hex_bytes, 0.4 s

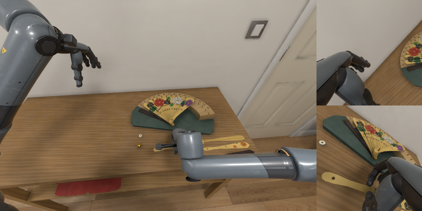R 76 565 301, -5 100 -5, 10 6 99, 2, tips 17 32 107, 25 58 109, 6 44 67, -13 41 59. L -249 268 426, 0 100 0, -14 0 -99, 96, tips 17 13 122, 29 -106 123, 6 -107 125, -18 -107 121. Base. Head 8 45. Camera 613, 0 71 70, 100 0 0

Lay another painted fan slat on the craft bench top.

8336A49638077E9897FFB800800800800800800800800800800800800800800800800800800000800800800800800800800800800800800800800800800800800
